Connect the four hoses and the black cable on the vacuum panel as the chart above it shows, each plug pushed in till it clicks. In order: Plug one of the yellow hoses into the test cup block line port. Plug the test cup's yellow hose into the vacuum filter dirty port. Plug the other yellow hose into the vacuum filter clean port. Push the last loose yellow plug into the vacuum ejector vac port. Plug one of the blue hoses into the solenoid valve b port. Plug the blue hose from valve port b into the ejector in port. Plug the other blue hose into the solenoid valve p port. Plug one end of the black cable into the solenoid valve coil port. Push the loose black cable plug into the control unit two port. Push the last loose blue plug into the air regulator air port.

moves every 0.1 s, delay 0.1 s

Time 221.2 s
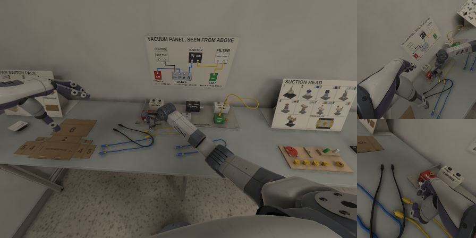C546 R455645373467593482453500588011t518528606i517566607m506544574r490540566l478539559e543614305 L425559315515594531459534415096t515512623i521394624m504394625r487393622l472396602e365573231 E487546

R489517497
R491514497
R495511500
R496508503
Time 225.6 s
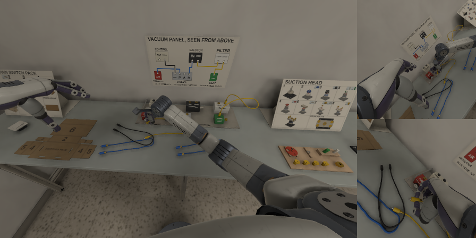C546 R461628367483598493456499590000t515535606i520555608m507545563r490544555l478542550e547611309 L425559315515594531459535415096t515512623i521394624m504394625r487393622l472396602e365573230 E487546

R550471474507501484500t506522486i503480485e532495505
R552475474507501484500t506524484i504478483
R555479475507500484500i505478483
R557482476507500484500
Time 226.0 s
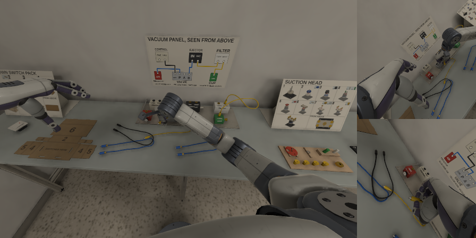C546 R486616356506600506456497590000t515535606i519555608m507545563r490544555l478542550e564609311 L425559315515594531459535415096t515512623i521394624m504394625r487393622l472396602e366573230 E487546

R559484480507501484500
R559486484507501484500
R561488491507501484500
R562490498507501484500
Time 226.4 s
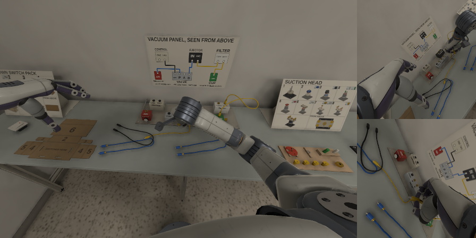C546 R511609350527595518456495590000t515535606i519555608m507545563r490544555l478542550e581605311 L425559315515594531459535415096t515512623i521394624m504394625r487393622l472396602e365573230 E487546

R561492509507501484500e548479493
R558493519507500484500
R553495531508500484500t505522485i505479484m500500499
R546498540508501484500t504518489i504482488
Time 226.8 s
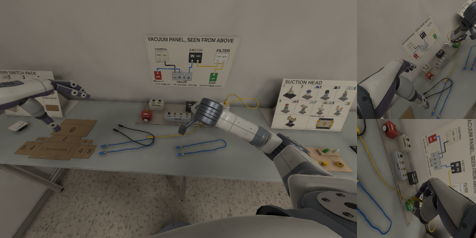C546 R533606356545585527456495590000t515535606i519555608m507545563r490544555l478542550e596598308 L425559315515594531459535415096t515512623i521394624m504394625r487393622l472396602e365573230 E487546

R541501548508501484500t504516491i504484490
R536503552508501484500t504518489i504482487
R532506554508500485500t504521487i505480485
R529508557509500485500t504523485i505478483
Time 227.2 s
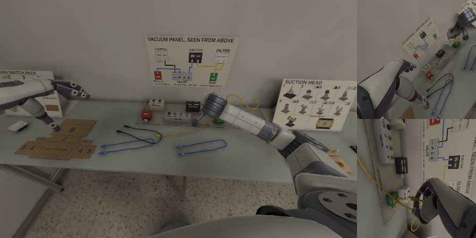C546 R550606376563570534456495590000t516535606i519555608m507545562r490544555l478542550e605592306 L425559315515594531459535415096t515512623i521394624m504394625r487393622l472396602e365573230 E487546

R526511557509500485500t504524484i505477482
R524513557509500485500
R523518557508500485500
R523522556508500486500
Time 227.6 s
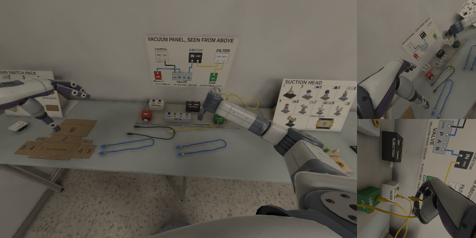C546 R563611403578548541456494590000t516535606i519555608m507545562r490544555l478542550e601591310 L425559315515594531459534415096t515512623i521394624m504394625r487393622l472396602e365573231 E487546

R522531552508500487500
R520536545507499490500
R515533530504499494500
R509524515
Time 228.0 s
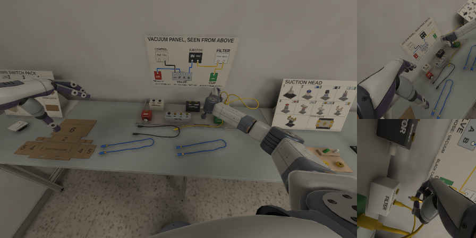C546 R572623422584532544456493589000t516535606i519555608m507545562r490544555l478542550e591594313 L425559315515594531459534415096t515512623i521394624m504394625r487393622l472396602e365573230 E487546

R503513505
Rt504522485i504479483
Rt504518489i504482487
R499501500500499500500t503514492i503486490m500501499r500501499l500501499
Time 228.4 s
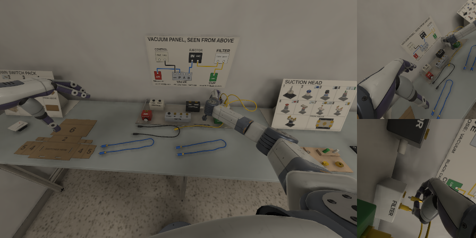C546 R573626423584532545455493589000t516535606i519556608m507545562r490544555l478542550e590595314 L425559315515594531459535415096t515512623i521394624m504394625r487393622l472396602e365573231 E487546

Rt502511494i502488492r500500499
hold
Rm500499501r500499500l500499501
hold
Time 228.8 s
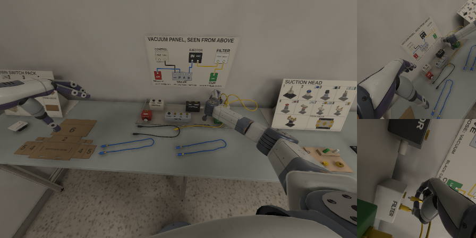C546 R573627423583532545455493589001t516535606i520556608m507546561r490544555l478543550e590596313 L425559315515594531459534415096t515512623i521394624m504394625r487393622l472396602e365573230 E487546

hold
hold
hold
R500501500505500503500
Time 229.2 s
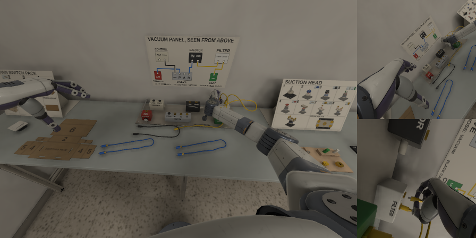C546 R573627423583532545455493589001t516535606i520556608m507545562r490543555l478542551e590596313 L425559315515594531459534415096t515512623i521394624m504394625r487393622l472396602e365573230 E487546

R499503500509500506500
R499506500507500505500
R500507500
R500507501499500498500
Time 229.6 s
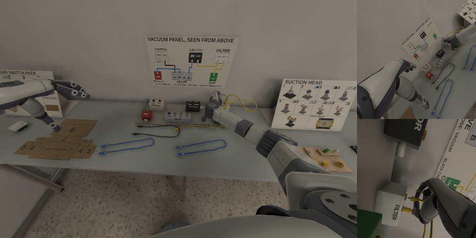C546 R573629423581533548456482588001t515535606i520556608m507545562r490543555l478542551e590598312 L425559315515594531459534415096t515512623i521394624m504394625r487393622l472396602e365573231 E487546

R500506500496500497500
R500507500495500497500t503513494i501487492r499500501
R500507500496500498500t504515492i502485490
R500507500497500499500t504517490i502483488
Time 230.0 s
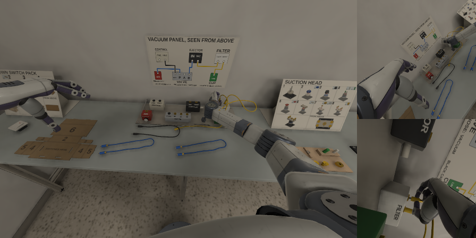C546 R572630424583532546455488588000t515535606i519556608m507545562r490543556l478542551e589598313 L425559315515594531459535415096t515512623i521394624m504394625r487393622l472396602e366573231 E487546

Rt505520488i504481486
R501505500t505522487i505479484
Rt506524485i505477482
hold
R501507499500500501500
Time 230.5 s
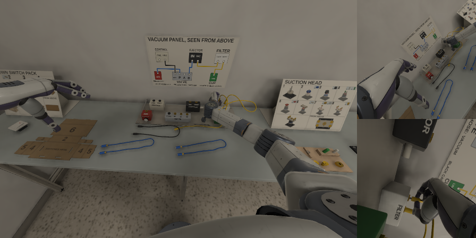C546 R572630424583532546455489589000t514535606i519556608m507545562r489543556l478542551e588597313 L425559315515594531459535415096t515512623i521394624m504394625r487393622l472396602e366573231 E487546

R502509499502500505500
R503511499502500506500
R502512499
R501513499
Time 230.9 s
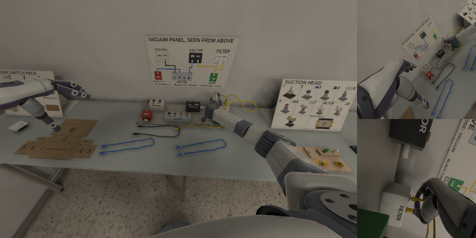C546 R573631424581535547456483588000t514536606i519556608m507545562r489543556l478542551e589598313 L425559315515594531459535416096t515512623i521394624m504394625r487393622l472396602e366573231 E487546

R501514500
hold
hold
R501510499
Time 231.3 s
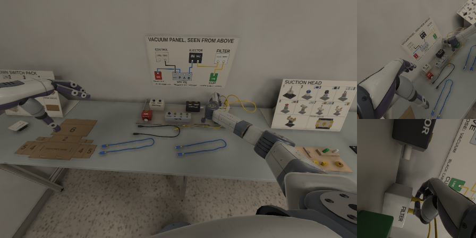C546 R573632424581536547456483588000t513536606i519556608m507545562r489543556l478542551e589599313 L425559315515594531459535415096t515512623i521394624m504394625r487393622l472396602e366573231 E487546

R501511499
R501512500
R501513500
hold
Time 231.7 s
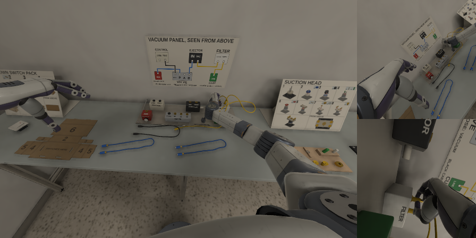C546 R573632424581535547456483588000t513536606i519556608m507545562r489543556l478542551e589599313 L425559315515594531459535416096t515512623i521394624m504394625r487393622l472396602e366573232 E487546

hold
R501502501t506518489i504482488
R501501500t502507497i501493497
Rt499499500i500501500
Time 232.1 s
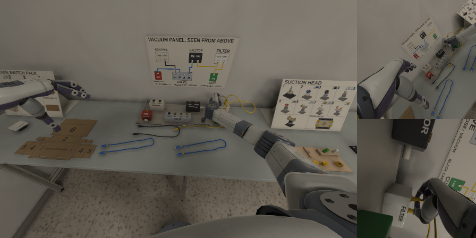C546 R573632424581536547456484588000t514535606i519556608m507545562r489543556l478542551e589598312 L425559315515594531459535415096t515512623i521394624m504394625r487393622l472396602e366573231 E487546

R501502499t499497500i500503500
R501502499t500495500i500505500
R499501499t502491500i499510499m500499505r500498503l501498504
R494500496t504495500i499509499m500499506r500498506l501499503
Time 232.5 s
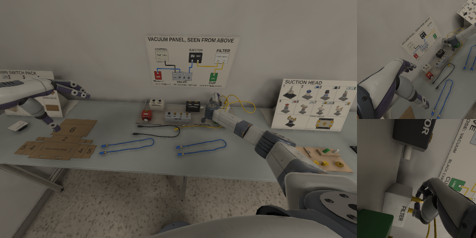C546 R573632423581536547456484588007t513531606i518560608m507545562r489543556l478542551e589598312 L425559315515594531459535415096t515512623i521394624m504394625r487393622l472396602e365573231 E487546

R486497492i499504499m500500506r501498506l501498506
R477492487t502501500m500500506r500500502l500500503
R469487483500499501500t501501500i500499500m500500506r500500502l500500503
R466483480496495506500r500500502
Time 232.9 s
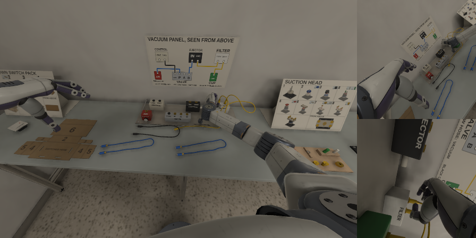C546 R565630419581536547455484588013t516527606i517567607m507544571r490541562l478540557e589600311 L425559315515594531459534415096t515512623i521394624m504394625r487393622l472396602e365573231 E487546

R467481478493490511500l501500502
R469482476490486514500r500500502e523489494
R471487475488485515500r500500502
R471491476486484514500l500499501
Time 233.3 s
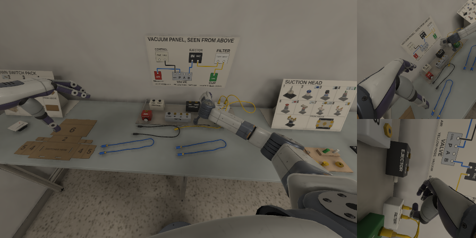C546 R550623408563556554443486581012t517528606i517567607m507544574r490541565l479540559e596597309 L425559315515594531459535415096t515512623i521394624m504394625r487393622l472396602e365573230 E487546

R469495476485483514500
R469496476485484514500
R470498476484484513500
R469500476483483512500
